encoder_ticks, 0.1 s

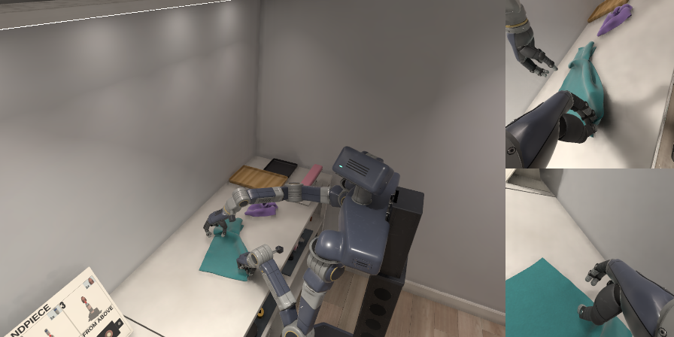R joints 8 72 -69 66 46 -69 32, 625 33 103, 0 0 -100, 93 37 0, 46, tips 15 16 124, 24 77 125, 6 78 126, -10 40 67, -22 39 60. L joints 58 21 -73 121 29 -88 -6, 409 112 36, 0 0 -100, -81 58 0, 0, tips 15 -41 124, 24 -54 125, 8 -53 124, -10 -43 56, -22 -42 51. Torso joints 522. Base. Camera -35 1060 1179, 37 -78 -51, -90 -44 2
2137,2872,1268,2800,2568,1260,2413,46,15,16,124,24,77,125,6,78,126,-10,40,67,-22,39,60,2713,2291,1215,3419,2379,1051,1978,0,15,-41,124,24,-54,125,8,-53,124,-10,-43,56,-22,-42,51,522,0,0,2048

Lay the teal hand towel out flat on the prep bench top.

2133,2871,1268,2798,2565,1259,2418,46,15,17,125,24,77,125,6,78,125,-10,41,66,-22,39,60,2714,2291,1216,3419,2379,1051,1978,0,19,-69,111,21,-41,119,5,-41,118,-10,-43,56,-21,-41,51,522,0,0,2048
